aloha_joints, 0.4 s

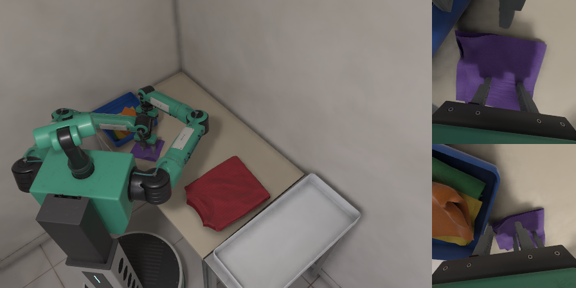R joints 82 18 -94 74 -80 88 70, 616 -42 68, -28 7 -96, -24 -97 0, 44. L joints 73 10 -93 94 -107 85 -104, 505 -67 17, 0 0 -100, -17 -99 0, 50. Torso joints 640. Base. Camera -599 -552 1543, 61 7 -79, 11 -99 0
[1.282, 0.172, -1.631, 1.640, -1.873, 1.485, -1.823, 0.46, 1.427, 0.308, -1.632, 1.291, -1.402, 1.532, 1.216, 0.40, 0.640, 0.000, 0.000, 0.000]

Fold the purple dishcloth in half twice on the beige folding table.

[1.279, 0.162, -1.634, 1.630, -1.875, 1.483, -1.822, 0.46, 1.427, 0.308, -1.632, 1.291, -1.402, 1.532, 1.216, 0.40, 0.640, 0.000, 0.000, 0.000]
